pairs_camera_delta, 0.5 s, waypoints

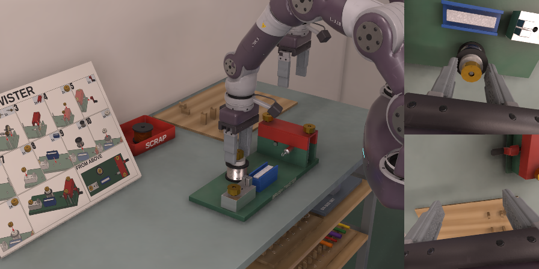R 240 -153 1785, -2 90 43, -55 35 -76, 94. L 83 45 1580, -2 90 43, -62 33 -72, 45. Base. Camera 790, 2 -90 -43

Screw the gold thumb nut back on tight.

R: position x=+0 y=+0 z=+0 | L: position x=+0 y=+0 z=+0 rotation rx=+0.2 ry=-18.0 rz=-8.5 | base forward=+0 left=+0 turn_left=+0.0
